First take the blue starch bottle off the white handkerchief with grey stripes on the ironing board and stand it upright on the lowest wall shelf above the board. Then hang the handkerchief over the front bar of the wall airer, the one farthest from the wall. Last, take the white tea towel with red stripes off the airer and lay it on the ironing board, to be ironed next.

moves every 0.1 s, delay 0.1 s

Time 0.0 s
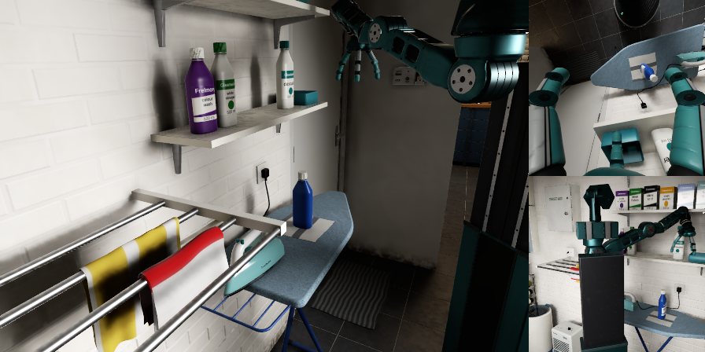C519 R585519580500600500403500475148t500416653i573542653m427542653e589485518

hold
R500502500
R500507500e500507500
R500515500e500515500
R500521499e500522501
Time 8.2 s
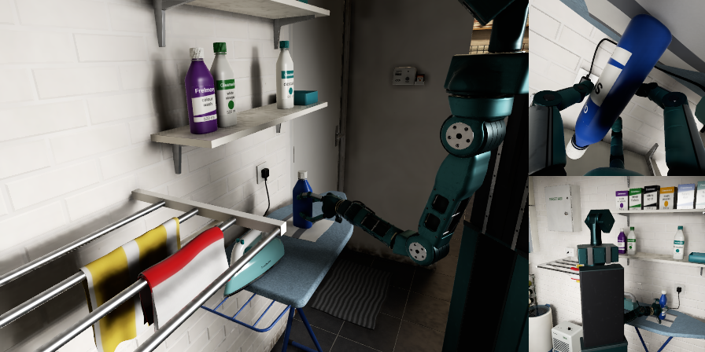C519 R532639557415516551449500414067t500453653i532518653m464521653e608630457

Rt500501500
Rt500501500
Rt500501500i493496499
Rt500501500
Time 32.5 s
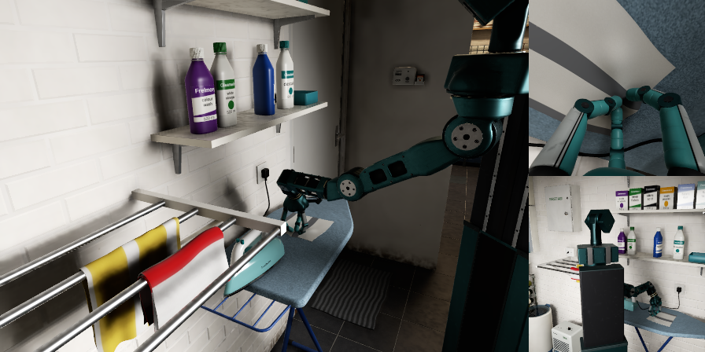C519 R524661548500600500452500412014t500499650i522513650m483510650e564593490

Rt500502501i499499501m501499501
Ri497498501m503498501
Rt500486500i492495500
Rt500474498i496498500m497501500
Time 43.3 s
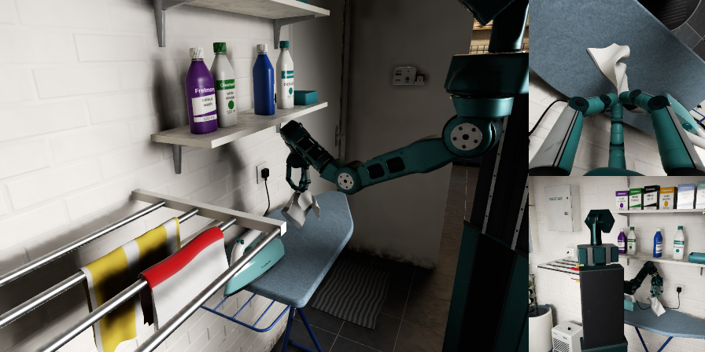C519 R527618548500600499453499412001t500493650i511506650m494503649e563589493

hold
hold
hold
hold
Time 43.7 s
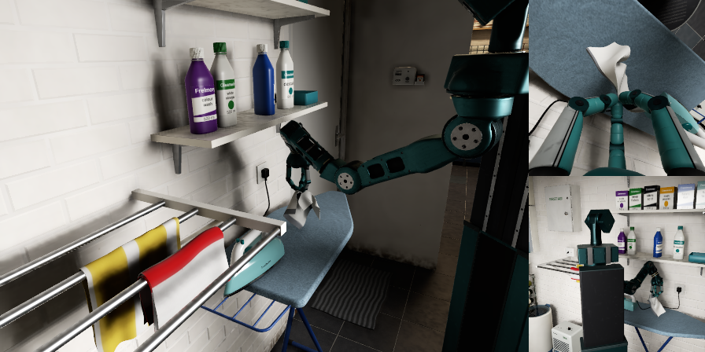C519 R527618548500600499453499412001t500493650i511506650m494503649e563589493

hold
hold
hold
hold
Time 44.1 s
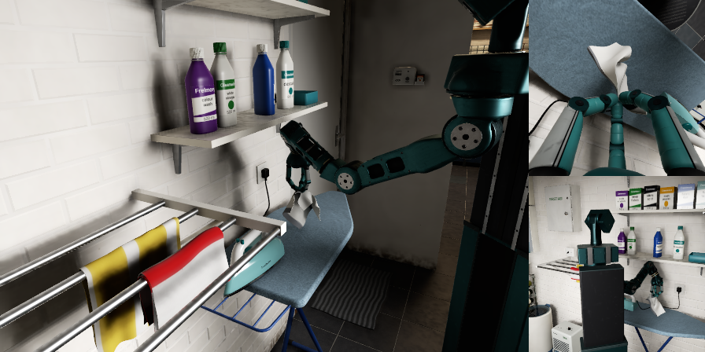C519 R527618548500600499453499412001t500493650i511506650m494503649e563589493

hold
hold
hold
hold
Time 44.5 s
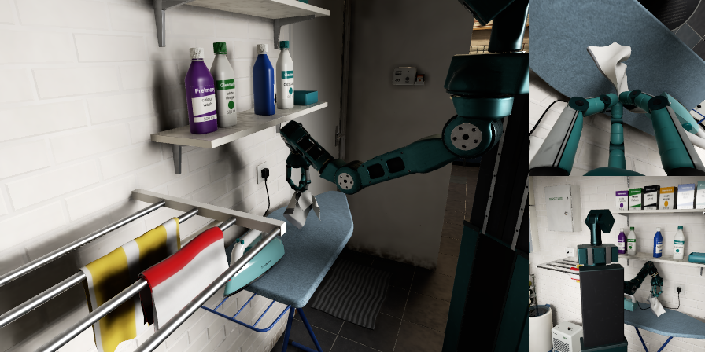C519 R527618548500600499453499412001t500493650i511506650m494503649e563589493

hold
hold
hold
hold
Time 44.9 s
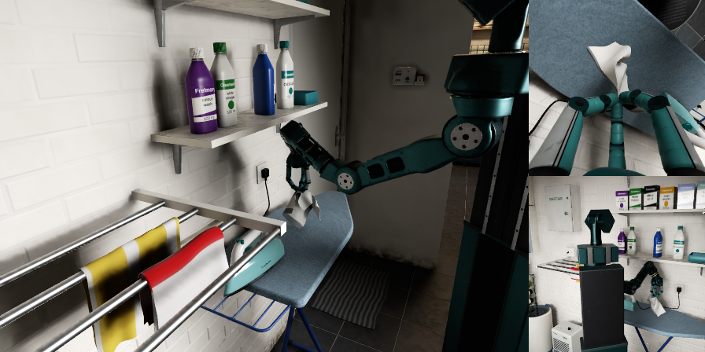C519 R527618548500600499453499412001t500493650i511506650m494503649e563589493

hold
hold
R507498491
R512495481502499500500
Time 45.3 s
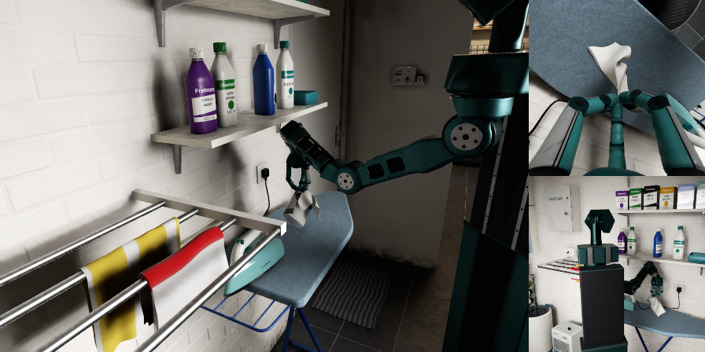C519 R528618547500600499453499412001t500493650i511506650m494503649e563590492

R509490476506495500500
R501483476511491500500
R492474476513490501500
R485468477513490502500
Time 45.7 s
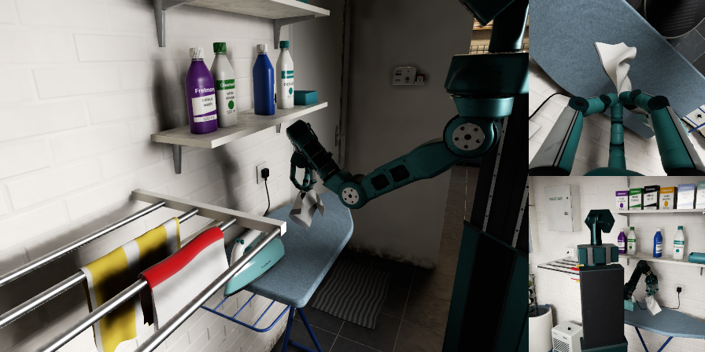C519 R530612538499599511461510409001t500493650i511506650m494503649e564597485

R481463477512490502500
R481461477510491502500
R481460476508492503500
R482461475507493503500
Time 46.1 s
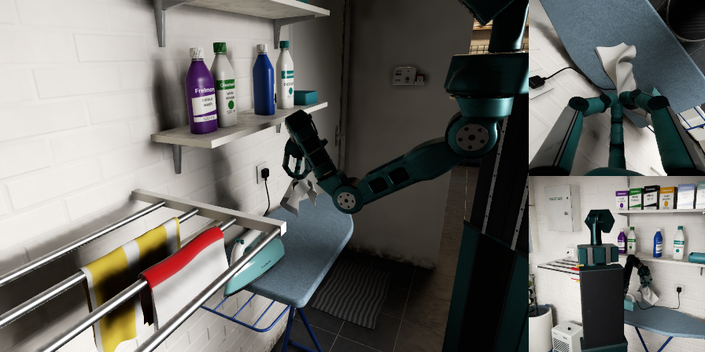C519 R521596529493596528473525407001t500493650i511506650m494503649e558597477

R482461474507493503500
R482462472506493503500
R482463470505493504500
R483464469505492504500
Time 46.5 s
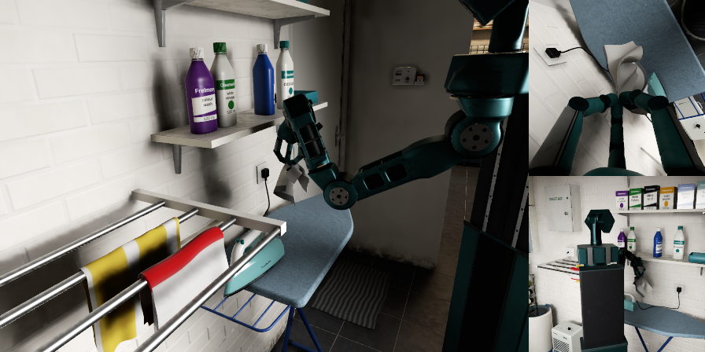C519 R513578517485592536482533407001t500493650i511506650m494503649e549590470

R484466468504492504500
R484467466504492504500
R486469464503492504500
R487470462503492504500
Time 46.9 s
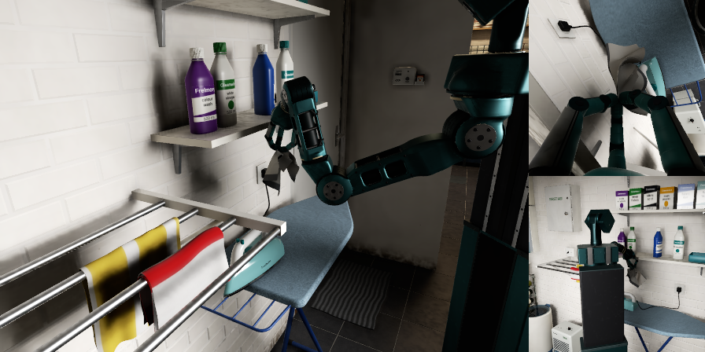C519 R505563503475588540491539408001t500493650i511506650m494503649e542582460

R488471461502492504500
R489472460502492505500
R489474459501492505500
R489475458501492504500
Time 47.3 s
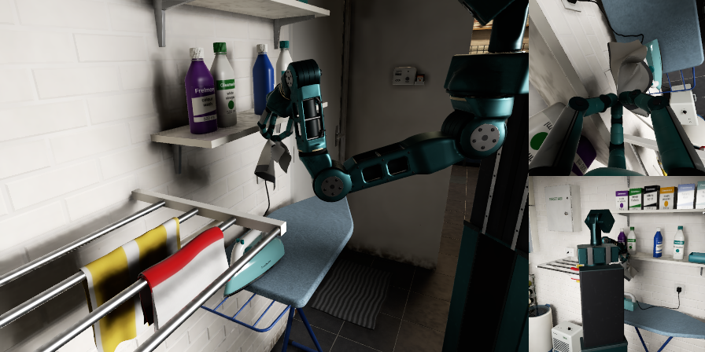C519 R499551486464585539499542409001t500492650i511506650m494503650e537574448

R488476457501491504500
R487478457500491504500
R487480457500492504500
R486480457500492504500
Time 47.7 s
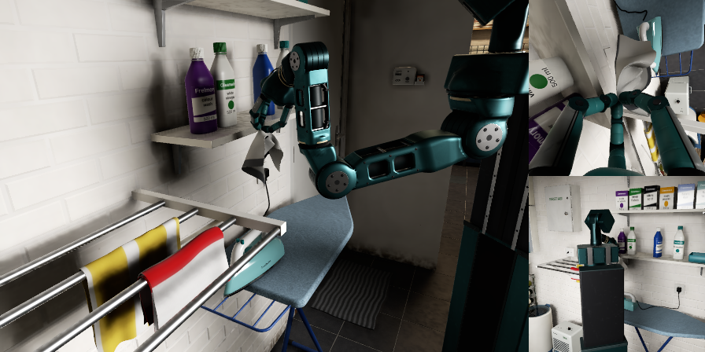C519 R493540467454582535509543410001t500492650i511506650m494503650e535566434

R486481456500492504500
R486483455499493504500
R485486455499493504500
R484488454500492503500
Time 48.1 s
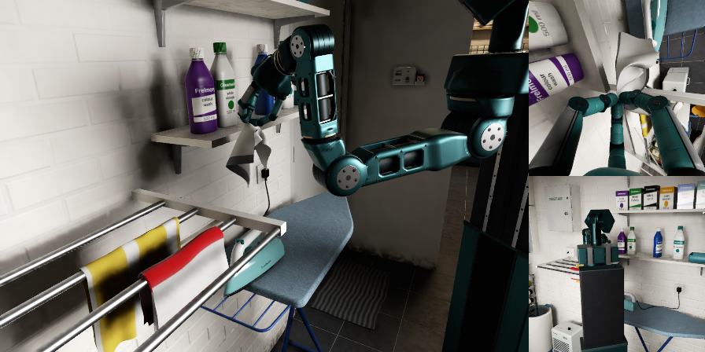C519 R486532447446579529516543411001t500492650i511506650m494503650e536559421

R484491454500492503500
R484493454499493503500
R484497453499493502500
R485499453500493502500
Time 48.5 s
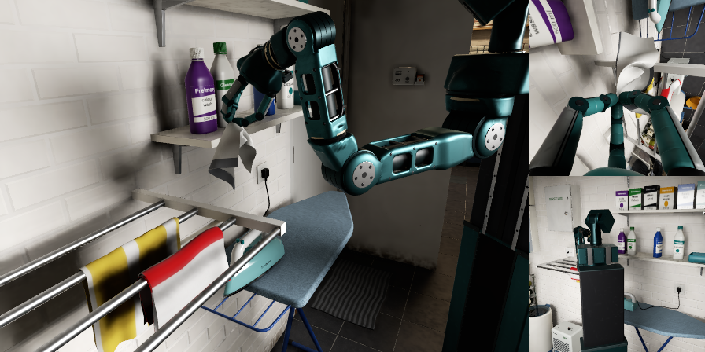C519 R478529427441577523524544413001t500492650i511506650m494503650e539554409

R485502453500493502500
R485504453499494502500
R485506453499494502500
R486508453500493502500
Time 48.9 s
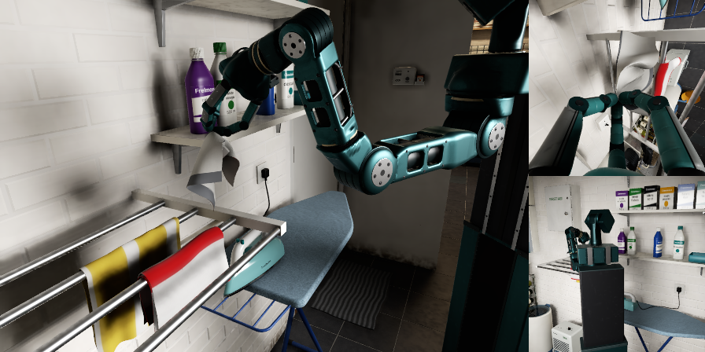C519 R471530406437576517531544416001t500492650i511506650m494503650e543550400

R486508453500493502500
R488508455499493502500
R491508464499494501500
R494506475500495501500
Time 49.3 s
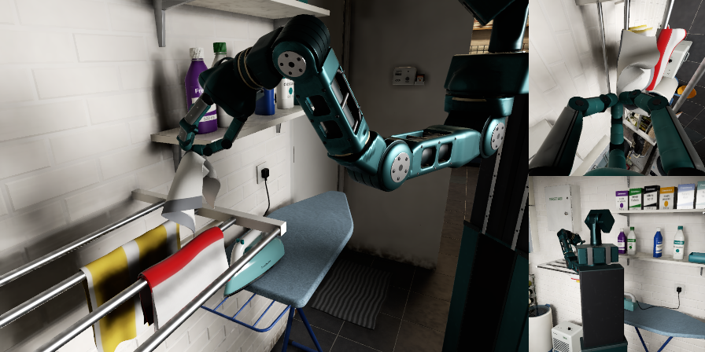C519 R465534386434575510538545419001t500492650i511506650m494503650e547546393

R497503487
hold
hold
hold
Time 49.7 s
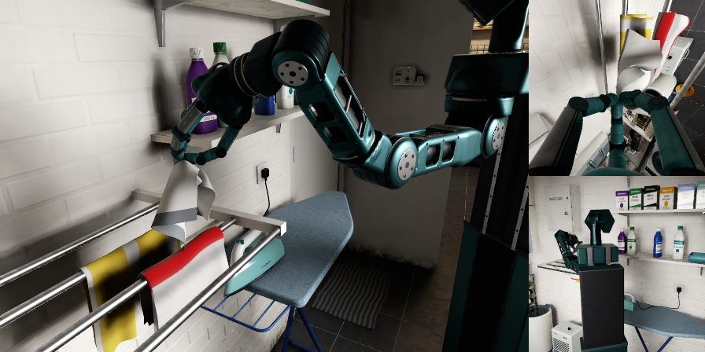C519 R464535380433574508540546421001t500492650i511506650m494503650e549544391

hold
hold
hold
hold
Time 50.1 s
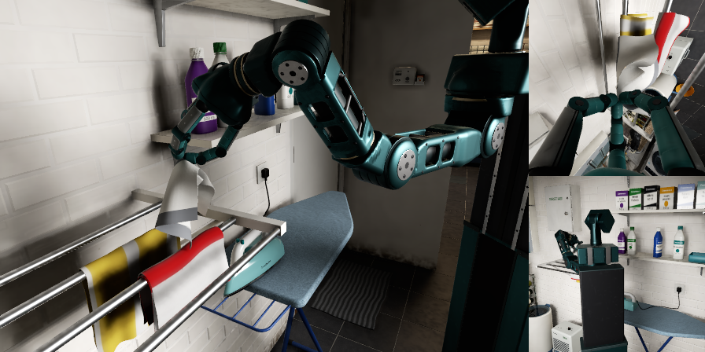C519 R464535381433574508540546421001t500492650i511506650m494503650e549544391

hold
hold
hold
hold
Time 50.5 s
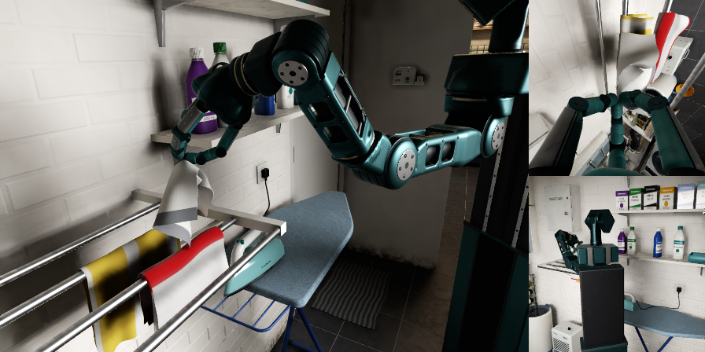C519 R464535381433574508540545421001t500492650i511506650m494503650e549544391

hold
hold
hold
hold
